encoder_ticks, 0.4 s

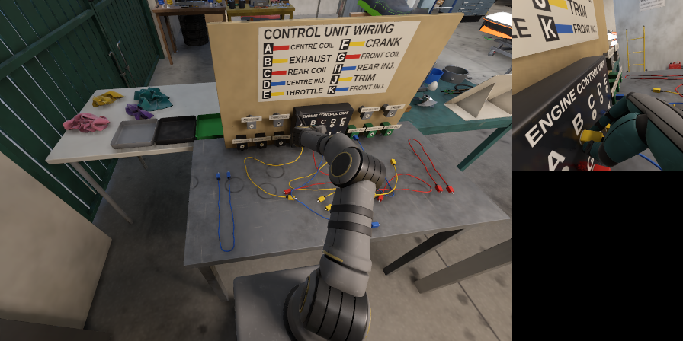R joints 31 59 33 71 67 -46 -6, 709 -205 138, 82 -5 -57, -6 -100 0, 3, tips 11 28 104, 13 49 105, 5 37 56. Torso joints 585. Base. Head -8 49. Camera 14 147 705, 65 -9 -75, -14 -99 0
2395,2717,2429,2858,2805,1525,1983,3,11,28,104,13,49,105,5,37,56,585,0,0,2048,1956,2605

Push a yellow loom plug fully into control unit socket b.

2397,2710,2428,2872,2797,1526,1995,0,15,44,98,16,31,97,5,38,53,585,0,0,2048,1956,2605
